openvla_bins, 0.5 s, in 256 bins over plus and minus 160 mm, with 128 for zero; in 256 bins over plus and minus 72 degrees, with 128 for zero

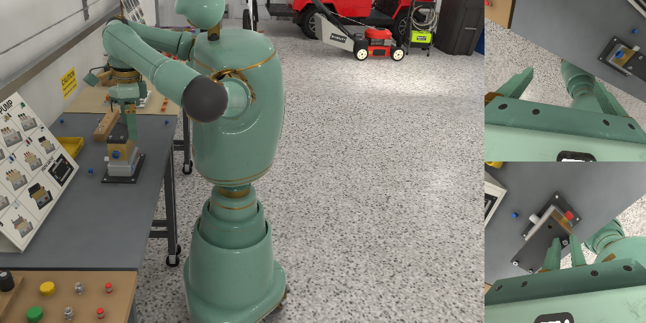R -377 -140 1367, -4 87 48, 50 -40 77, 17. L -286 -93 1057, -4 87 49, -30 -48 83, 110. Base. Camera 1567, 4 -87 -49

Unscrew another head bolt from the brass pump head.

128 128 128 125 203 170 40 128 128 128 128 128 128 255 128 128 128
